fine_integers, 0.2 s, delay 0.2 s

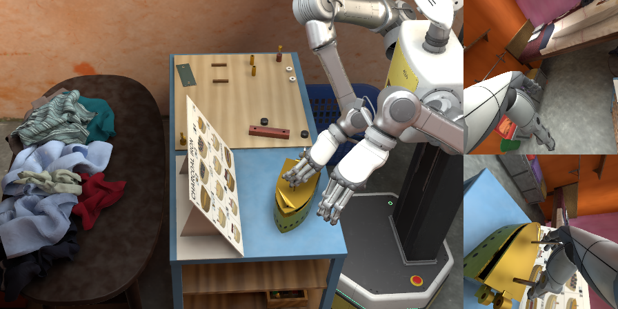R 457 201 138, 57 -32 -75, 48 88 -1, 98, tips 10 -4 134, 26 115 132, 8 104 136, -11 115 129. L 460 603 467, 0 0 -100, -77 -64 0, 104, tips 9 10 133, 25 -112 135, 7 -113 135, -11 -113 131. Base. Camera 797 1433 1446, -8 -70 -71, -100 8 3
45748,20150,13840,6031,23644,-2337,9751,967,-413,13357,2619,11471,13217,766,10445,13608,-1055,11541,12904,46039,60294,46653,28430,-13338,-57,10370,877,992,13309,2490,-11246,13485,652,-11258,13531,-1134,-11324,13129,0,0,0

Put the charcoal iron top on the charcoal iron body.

45538,20211,13781,6058,23644,-2259,8210,266,3285,13256,2320,9669,13518,680,9260,13682,-859,11341,13003,45997,60310,46663,28437,-13341,-56,10370,877,991,13309,2492,-11245,13485,653,-11257,13531,-1134,-11324,13129,-1,-9,3
